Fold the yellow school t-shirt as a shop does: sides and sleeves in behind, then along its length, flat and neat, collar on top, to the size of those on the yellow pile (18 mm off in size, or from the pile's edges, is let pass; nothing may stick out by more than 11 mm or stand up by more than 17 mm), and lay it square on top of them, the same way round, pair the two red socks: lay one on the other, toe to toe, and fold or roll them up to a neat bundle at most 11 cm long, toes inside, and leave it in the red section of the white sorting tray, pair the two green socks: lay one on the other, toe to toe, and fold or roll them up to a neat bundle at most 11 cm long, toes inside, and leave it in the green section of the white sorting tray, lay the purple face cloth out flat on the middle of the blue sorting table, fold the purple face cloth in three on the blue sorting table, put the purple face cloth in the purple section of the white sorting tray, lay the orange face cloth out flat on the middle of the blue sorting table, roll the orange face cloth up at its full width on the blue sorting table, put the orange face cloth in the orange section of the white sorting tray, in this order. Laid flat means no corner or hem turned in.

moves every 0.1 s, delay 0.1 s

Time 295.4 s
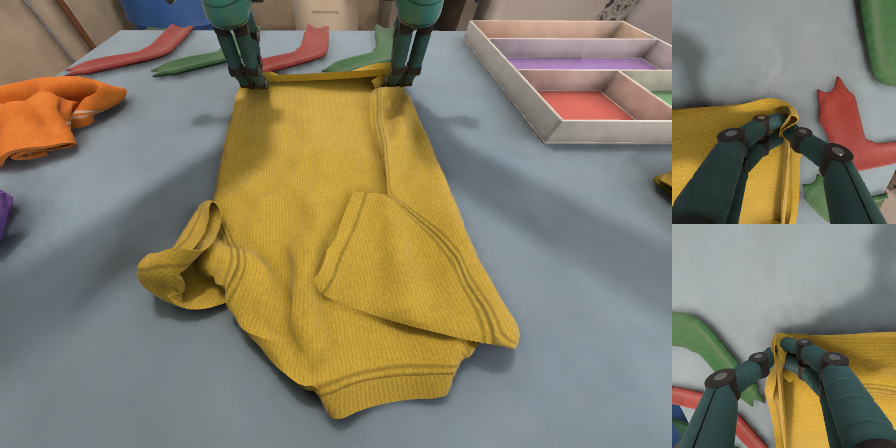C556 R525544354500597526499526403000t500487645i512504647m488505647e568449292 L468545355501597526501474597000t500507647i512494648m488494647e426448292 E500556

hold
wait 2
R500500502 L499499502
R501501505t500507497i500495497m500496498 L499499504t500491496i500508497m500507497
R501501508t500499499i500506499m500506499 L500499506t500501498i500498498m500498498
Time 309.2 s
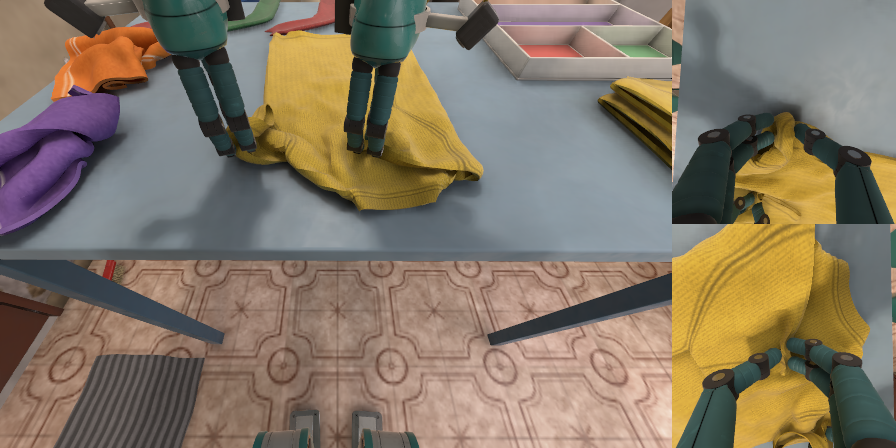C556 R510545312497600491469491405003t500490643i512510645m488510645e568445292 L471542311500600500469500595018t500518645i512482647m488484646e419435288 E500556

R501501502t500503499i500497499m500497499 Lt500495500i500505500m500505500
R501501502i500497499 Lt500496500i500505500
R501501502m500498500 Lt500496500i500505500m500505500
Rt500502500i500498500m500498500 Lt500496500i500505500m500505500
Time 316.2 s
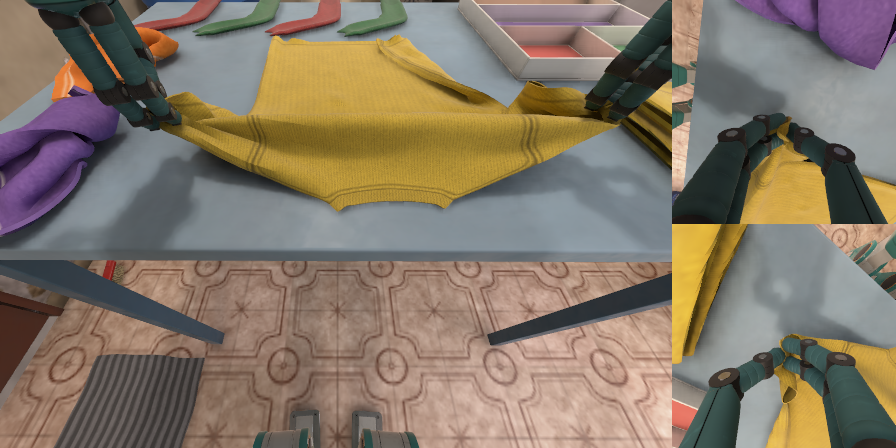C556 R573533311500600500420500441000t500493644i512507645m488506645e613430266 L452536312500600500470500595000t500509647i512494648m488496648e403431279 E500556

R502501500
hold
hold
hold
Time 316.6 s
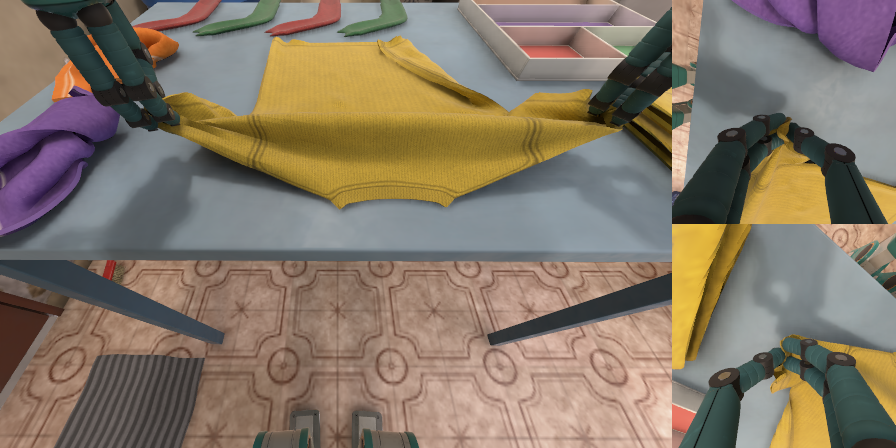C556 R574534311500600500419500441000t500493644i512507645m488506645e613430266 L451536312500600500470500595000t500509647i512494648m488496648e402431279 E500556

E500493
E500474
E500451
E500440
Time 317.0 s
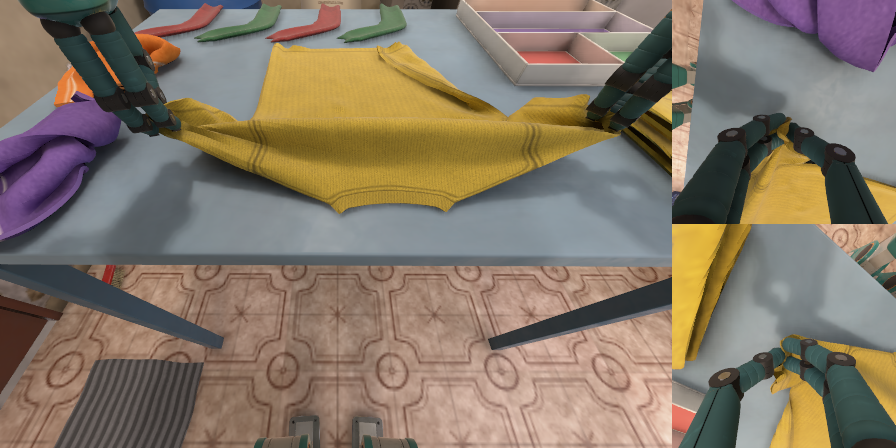C553 R574535310500600500419500441000t500493644i512507645m488506645e613431265 L451537311500600500470500595000t500509647i512494648m488496648e402432279 E500553

E500450
hold
hold
hold
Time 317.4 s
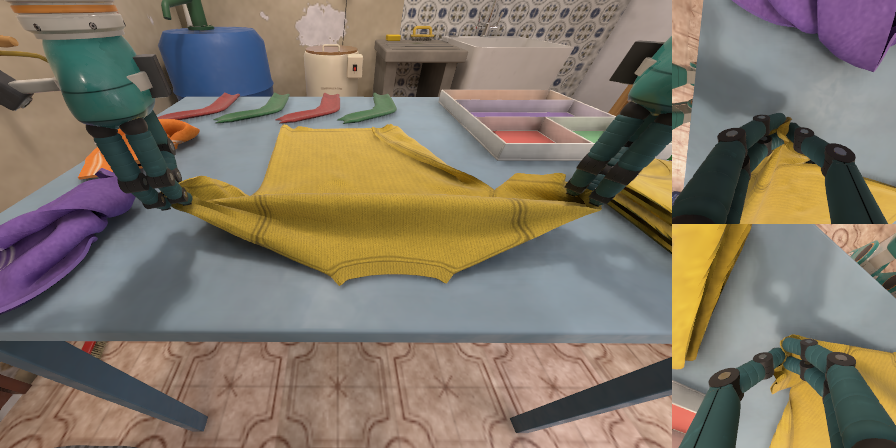C542 R574539308500600500419500441000t500493644i512507645m488506645e613435262 L452541308500600500470500595000t500509647i512494648m488496648e402436276 E500542

hold
hold
hold
R500502499 L499502499
R500504499 L499504499
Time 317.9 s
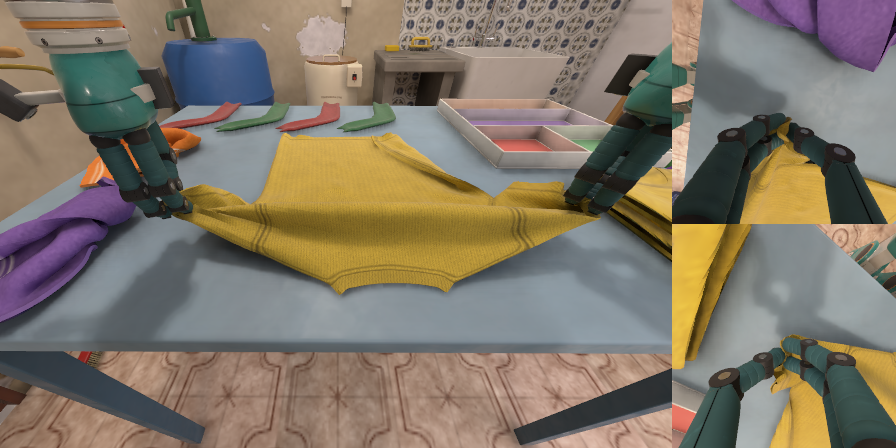C541 R574539307500600500419500441000t500493644i512507645m488506645e613435262 L451541308500600500470500595000t500509647i512494648m488496648e402436276 E500541

R501507499 L498506499
R502509499 L498507499
R502509498500500499500 L498508498
R501509498 L498508498
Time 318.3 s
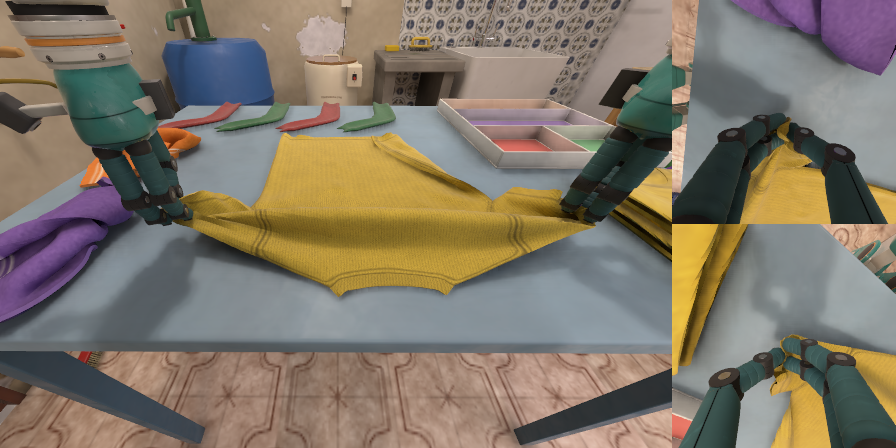C541 R575543307500600500419500441000t500493644i512507645m488506645e613437263 L451544308500600500470500595000t500509647i512494648m488496648e402438276 E500541

R501508498 L498507498
R502508498e503507500 L498507497
R502508497e505509499 L499507497
R501509496e504509499 L499507497
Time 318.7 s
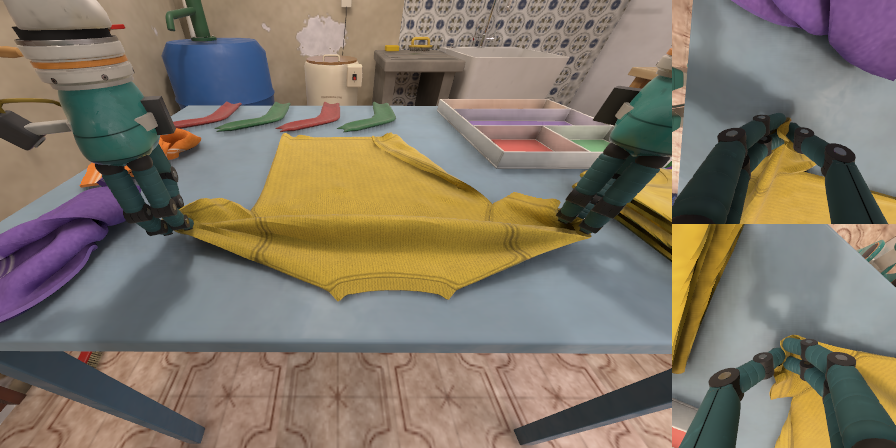C541 R575546306501600500419501441000t500493644i512507645m488506645e614440263 L450547307500600500470500595000t500509647i512494648m488496648e402439277 E500541

R501508497 L499506498
R500506498 L499505499
R501506498 L499506499
R502504499 L500504499
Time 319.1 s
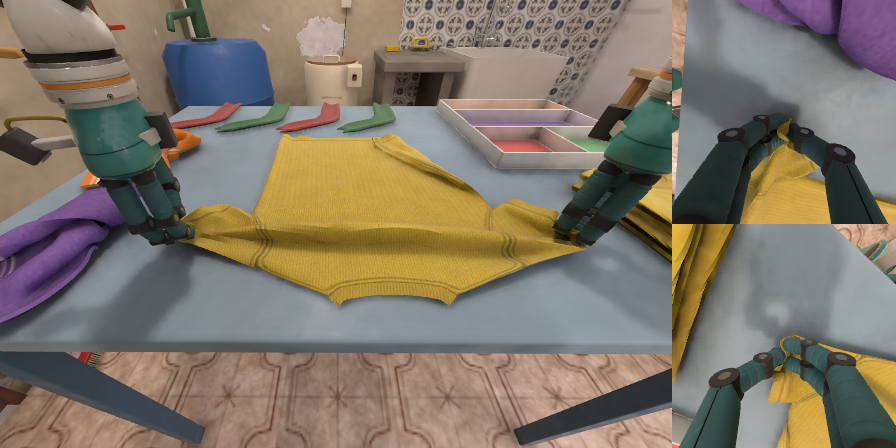C541 R575549305501600500419501441000t500493644i512507645m488506645e614442264 L450550306500600500470500595000t500509647i512494648m488496648e403441277 E500541

hold
hold
R500500500 L499500500
hold
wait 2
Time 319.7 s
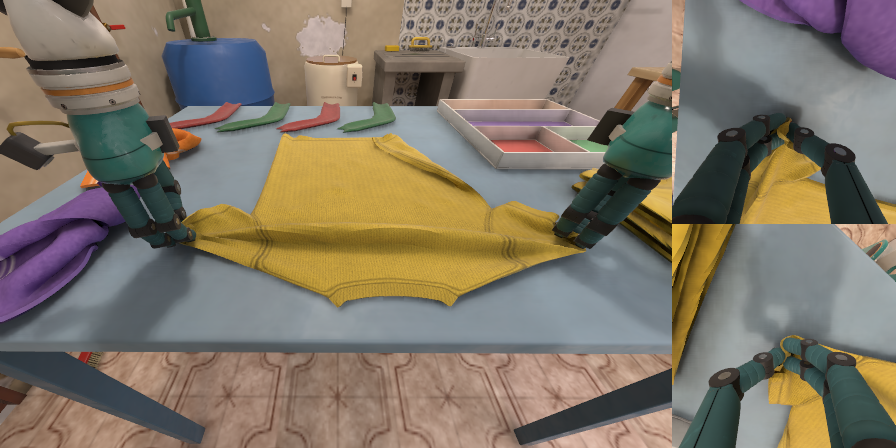C541 R575550305501600500419501441000t500493644i512507645m488506645e614442264 L450550306500600500470500595000t500509647i512494648m488496648e403441277 E500541

hold
R498500500 L501500500
R497500500t500502499i500497499m500499499 L502500500t500490495i500508496m500507496
R497499500t500494501i500506501m500507501 L503499500t500501498i500497498m500496498
R499498500t500493502 L502498500t500500499i500499499m500497499
R500496500t500485502i500514501m500515501 L500495500t500509499i500490499m500488499
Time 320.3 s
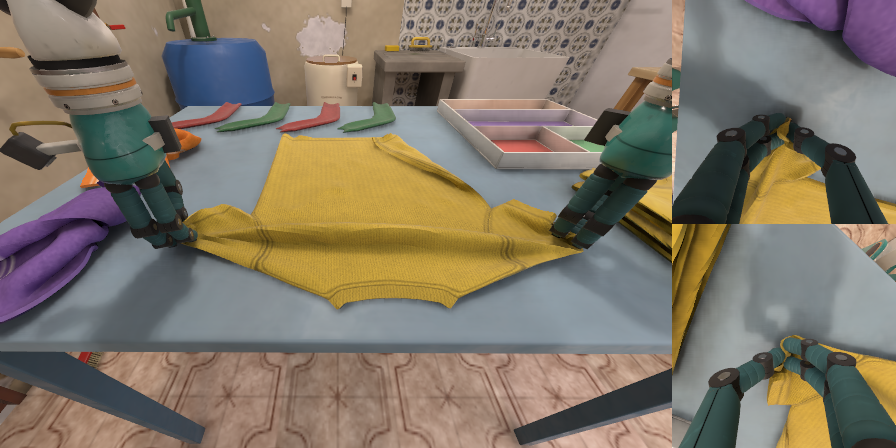C541 R575550304501600500419501441002t500490644i512509646m488509646e614442264 L451550306500600500470500595000t500509646i512492647m488494646e403441278 E500541

R501492500 L499492500t500517500i500483499m500481500
R501487499 L499487499i500485499m500486500
R500484498 L499484498t500507500i500492500e498487495
R498481497 L501481497
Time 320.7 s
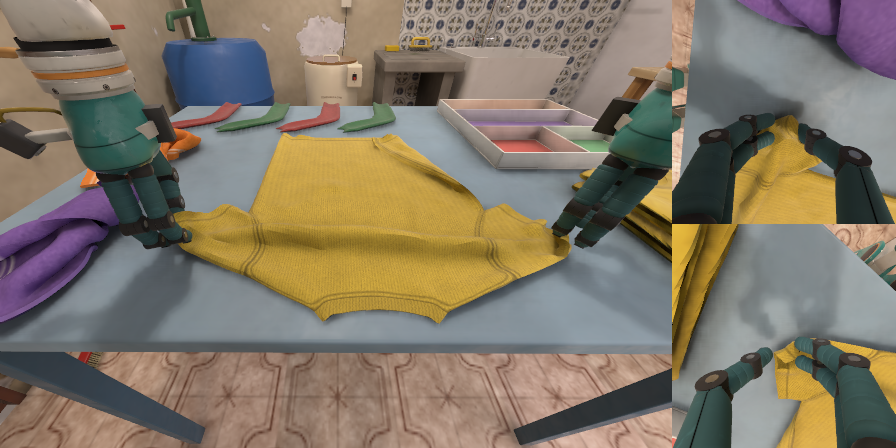C541 R575546304501600500419501441026t500478646i512521647m488521646e615440262 L450546305500600500470500595028t500524645i512478646m488479646e402437276 E500541

R496481497 L503481496
R497487498 L502486498i500501500
hold
hold
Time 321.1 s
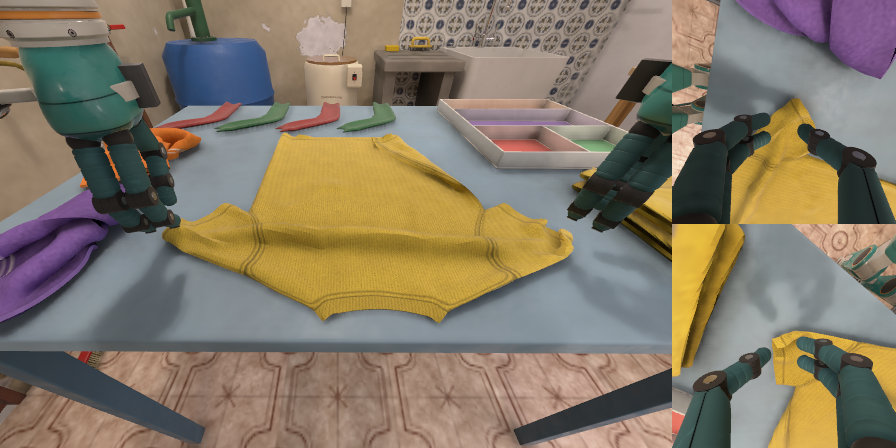C541 R574539303501600500419501441028t500477646i512522647m488522646e616437260 L451539304500600500470500595029t500524645i512478646m488478646e401434274 E500541

hold
hold
hold
R495500498499497500500t500506500i500495500m500492500 L505500498500501500500t500492500i500508500m500508500
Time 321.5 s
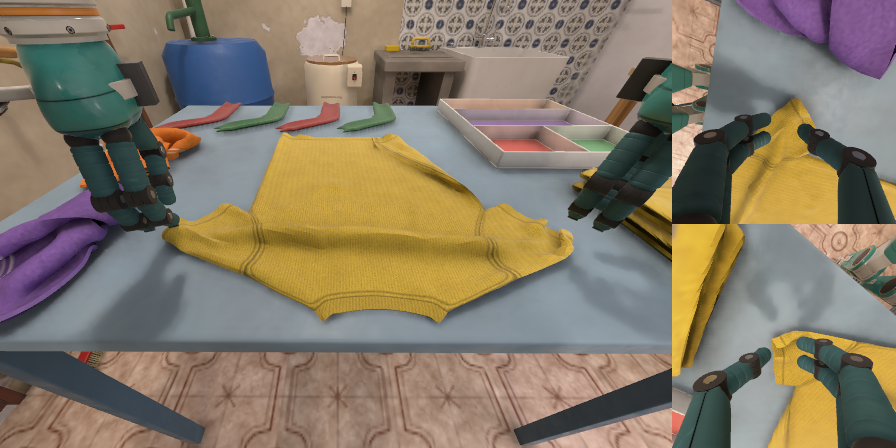C541 R574539303501600500419501441028t500477646i512522647m488522646e616437260 L451539304500600500470500595029t500524645i512478646m488478646e401434274 E500541

R490500496499493500500m500490500 L510501496500503500500t500498500i500501500m500501500
R484501494500488500500t500506500i500495500m500495500 L516501495501506500500t500495498i500503499m500504499
R481502493500486501500t500506500i500495500m500495500 L520501494501508500500t500495500i500504500m500505500
R479502492500484501500t500502500i500498500m500499500 L521501493500509500500t500496500i500504500m500504500
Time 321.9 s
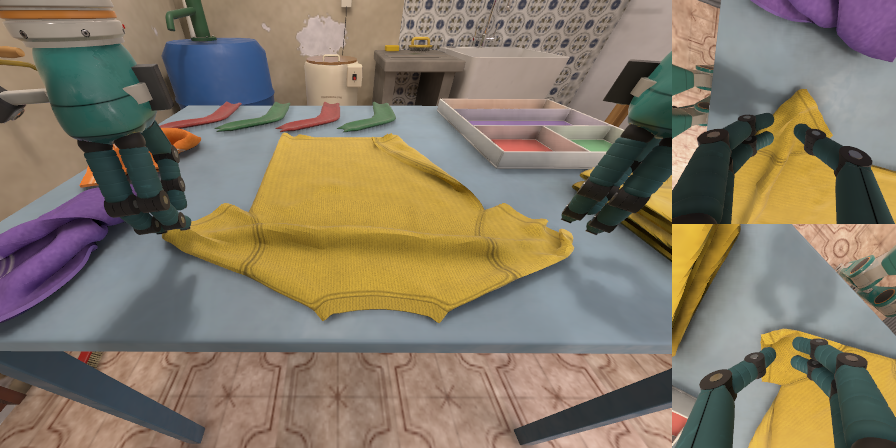C541 R568539301500600500429500429014t500484646i512516647m488515647e614437262 L457540302500600501477499597018t500518645i512482646m488483646e405434276 E500541

R478501492500484500500t500504498i500497499m500496499e489497510 L521501492500509500500t500497501i500503501m500504501
R478500493500484500500t500501500i500497500m500498500e487496510 L520501492500508500500t500497500i500504500m500503500
R479500495500484501500t500503499i500498499m500498499 L519500493500508500500t500498499i500501499m500502499
R480500495500484501500t500505499i500496499m500497499 L518501493500509500500t500499500i500503500m500502500
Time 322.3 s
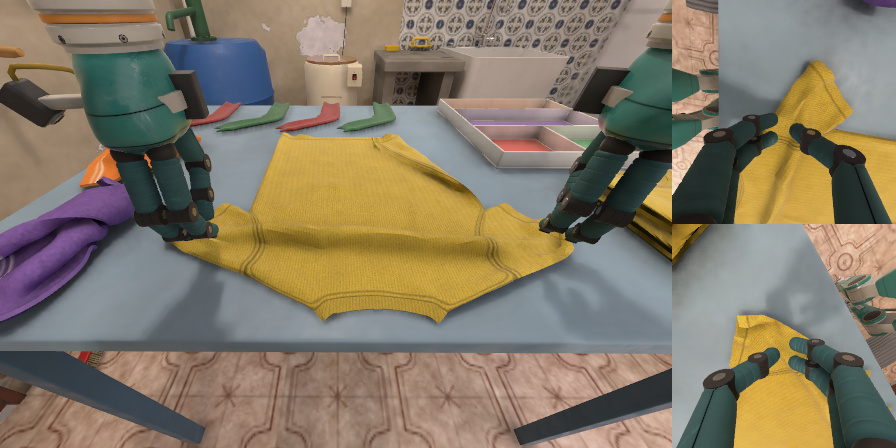C541 R558540298500600500448500414008t500487645i512513646m488512646e609436266 L466540299500600501490499600010t500514645i512486646m488487646e411434279 E500541

R481503494500484500500t500499500i500501500m500501500 L516504493500508500500t500498500i500501500m500502500
R480502494500484500500t500501500i500498500m500499500 L516503494500507500500t500495498i500504499m500504499
R480502494500484500500t500497501i500500501m500501501 L517502494500505500500t500500501i500501500m500501500
R480504494500484500500m500501501 L517503494
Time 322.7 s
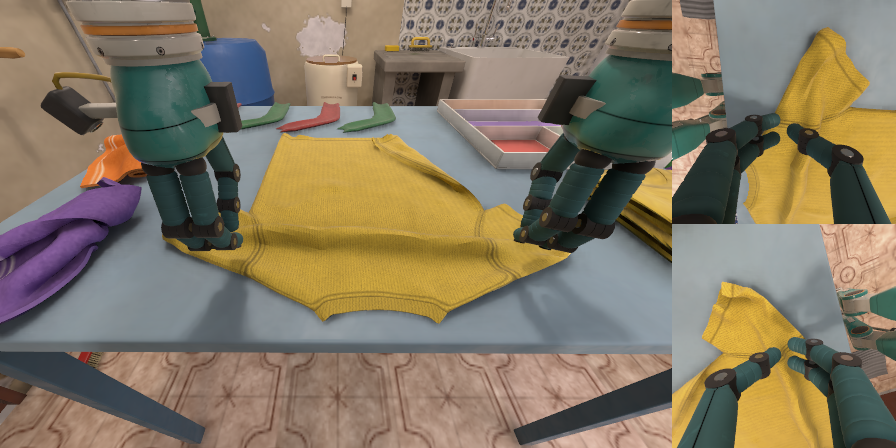C541 R550541296500600500470500405006t500488645i512512646m488511646e604437270 L473541296500600501500499600004t500511644i512489646m488490646e417435282 E500541

R480507494500484501500 L518506494i500499501m500498501
R484510495500484501500 L515509495t500501500
R488512496500485500500 L512512496e515505506
R493513498500489500500e490505508 L507513498
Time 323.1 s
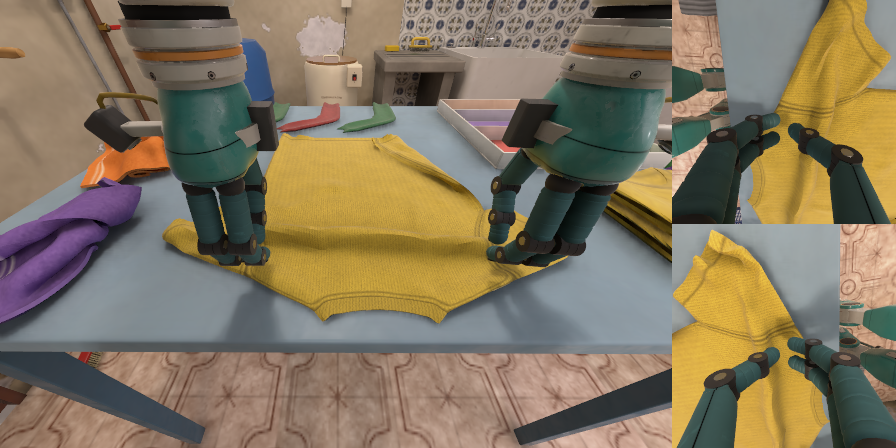C541 R543545293500600500494500400008t500487645i512512647m488512647e599440275 L479545294500600501501499600008t500513645i512488647m488488647e424437284 E500541

R497513499500495500500 L502513499
R500511500500498500500 L500512500
R500510500 L500511500
R500506500 L500506500
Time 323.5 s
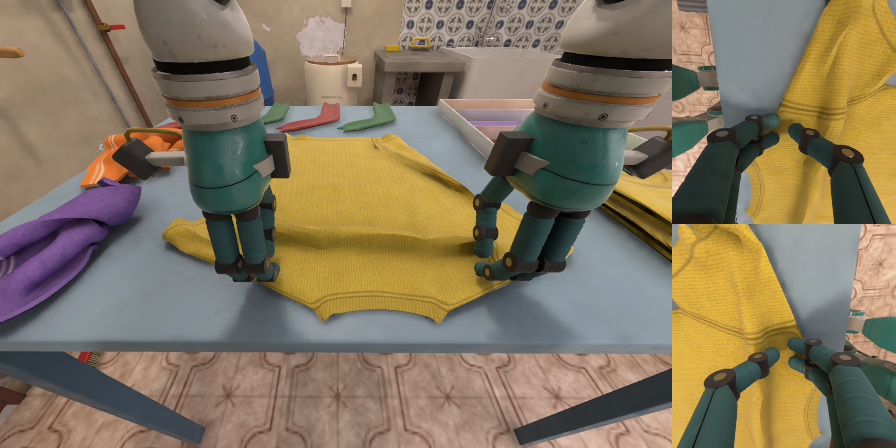C541 R542549293500600499499499400008t500487645i512512647m488512647e597442277 L480550294500600500501500600008t500513645i512488647m488488647e426440285 E500541

hold
hold
hold
L500501500
R500501500
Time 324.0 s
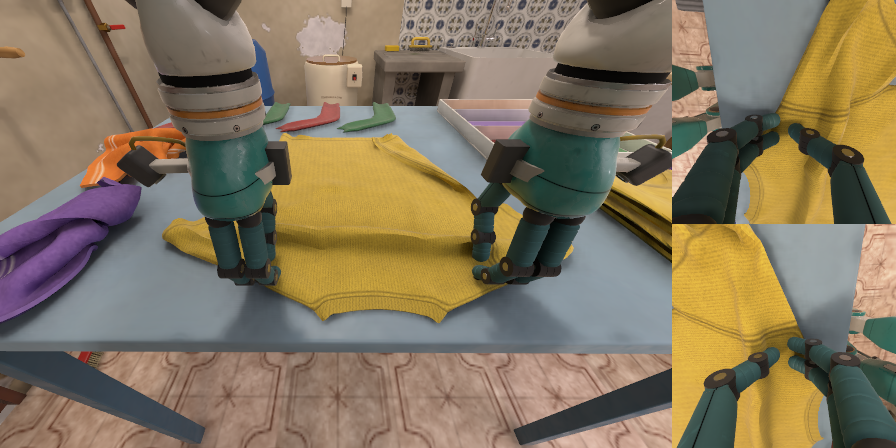C541 R542550293500600499499499400008t500487645i512512647m488512647e596443277 L480550294500600501501499600008t500513645i512488647m488488647e426441286 E500541

L500501500
R500501500 L500501500
R500501501 L500502500
R500502500
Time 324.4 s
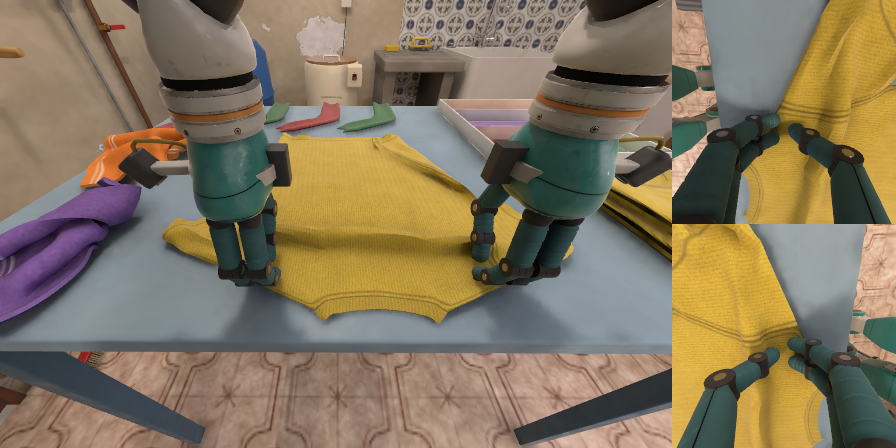C541 R542551293500600499499499400008t500487645i512512647m488512647e596443277 L480551294500600501501499600008t500513645i512488647m488488647e426441286 E500541

R500502498 L500501498
R500501496 L500501496
R500501493 L500501493
R500501491 L500501492
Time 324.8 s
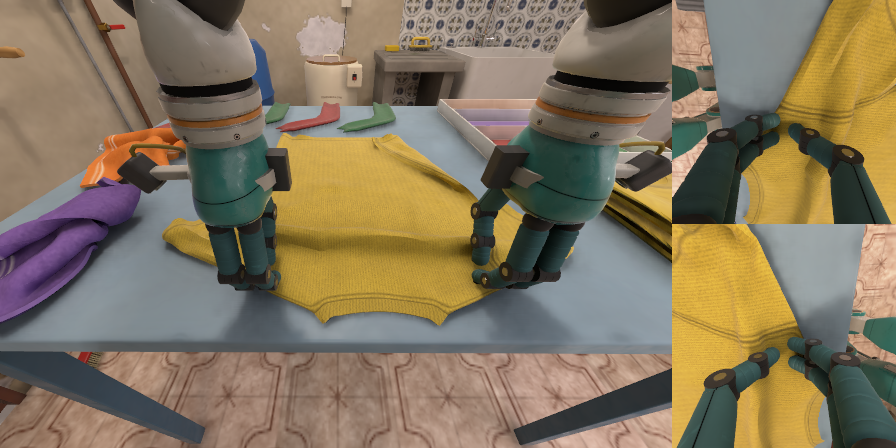C541 R542551292500600499499499400008t500487645i512512647m488512647e596444277 L480551292500600501501499600008t500513645i512488647m488488647e426441286 E500541

R500502490 L500501491
R501502491 L500502490
R500502490 L500501490
R500501490i500501500 L500501489
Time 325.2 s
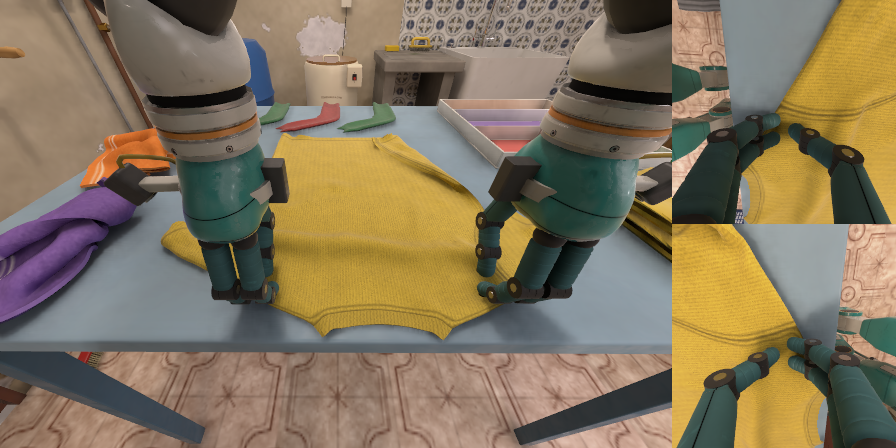C541 R542552288500600500499500400008t500486645i512511646m488511646e597444277 L480552288500600501501499600008t500513645i512488647m488489646e427441286 E500541

R500501491 L500501491
R501501493t500501500 L500501493
hold
R500501498m500501500 Lm500498501
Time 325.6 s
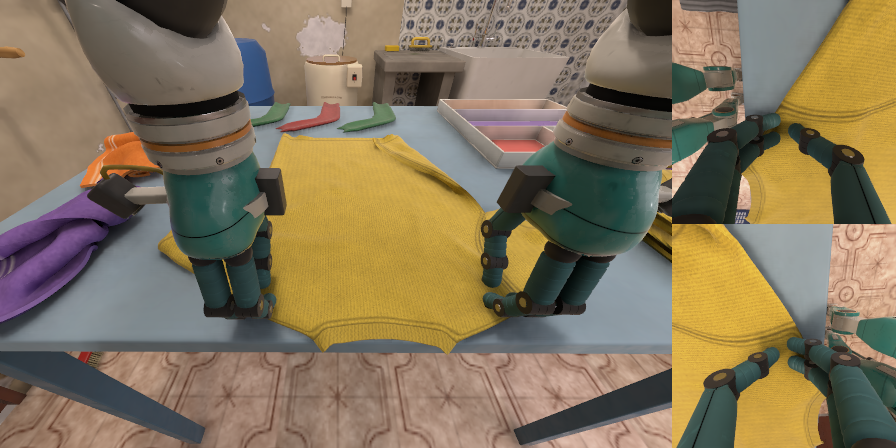C541 R542552285500600500499500400007t500487645i512511646m488511646e598444277 L480552285500600501501499600008t500513645i512488647m488489646e427441286 E500541

Ri500502500
Ri500502501
Rm500502501
R500500499t500495501i500506501m500507501 L500499500t500504501i500495500m500493501
R500493500t500493501i500509501m500509501 L500492500t500507501i500492500m500490501
R499485502i500507500 L500483502499501500500t500506501i500495500
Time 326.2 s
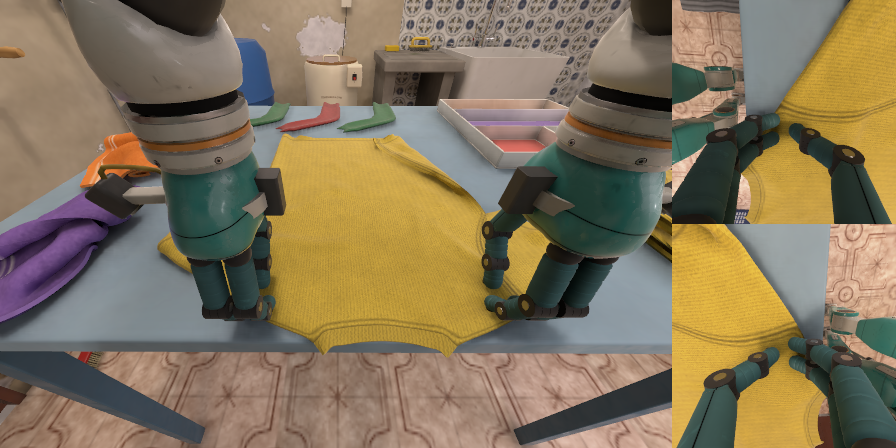C541 R542551285500600499499499400015t500484646i512516647m488516647e598443276 L480550285500600500501500600015t500516646i512485646m488484647e426440286 E500541

R498479507501500500500t500491500i500509500m500509500 L499477508t500508500i500492500m500491500
R497479513t500494499i500505499m500505499 L498478515m500496499
R495481525 L497482525
R493484535 L495486534i500498500
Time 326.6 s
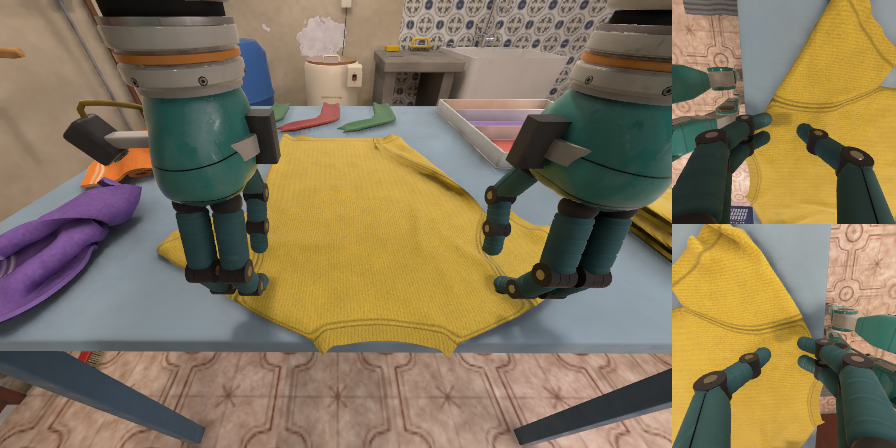C541 R541542291500600500499500400030t500476645i512523646m488523646e598438275 L479541291500600500502500600029t500524646i512477647m488477646e422435283 E500541

R492488540e487497506 L494489539
R492491542m500499500 L493490542
R492493542501500500500i500499500 L494493542501500500500
R493495539502500500500 L495498541502500500500
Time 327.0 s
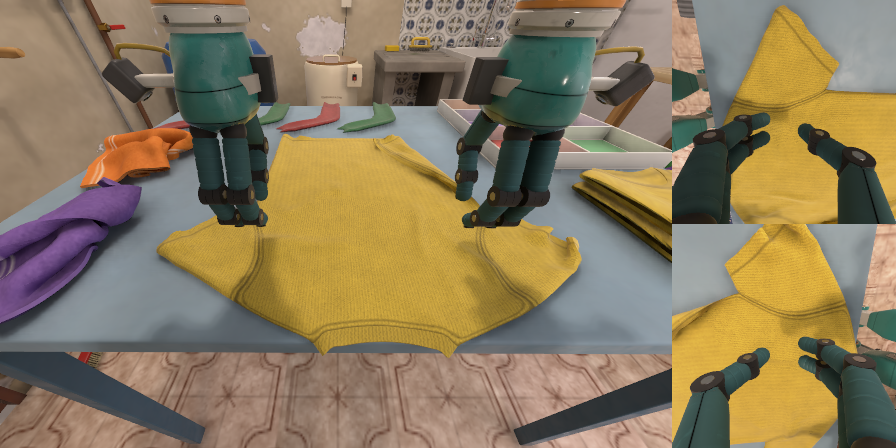C541 R537538308500600500499500400031t500476645i512524646m488523646e593439278 L477537309500600500502500600030t500524646i512477647m488477646e420437283 E500541

R494497538503500500500 L495500540503500500500
R494499537504500500500 L495499538504500500500e506506504
R494500537505500500500 L495499537505500500500
R494501537506500500500 L496500538506500500500
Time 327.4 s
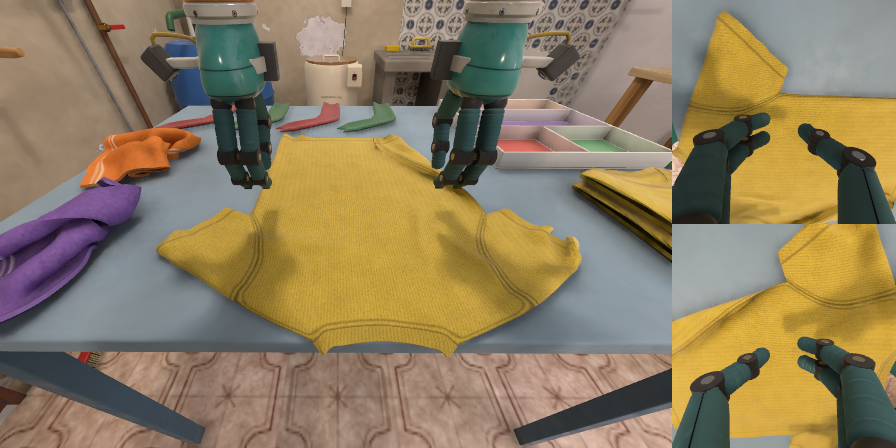C541 R535537323500600504499504400030t500476645i512523646m488523646e588441281 L475537323500600504502496600030t500524646i512477647m488477646e421440285 E500541

R495501537506500500500 L496500539505500500500
R496502536505500500500 L496502539505500500500
R497502534504500500500 L497503535504500500500
R498503529504500500500 L498503529504500500500
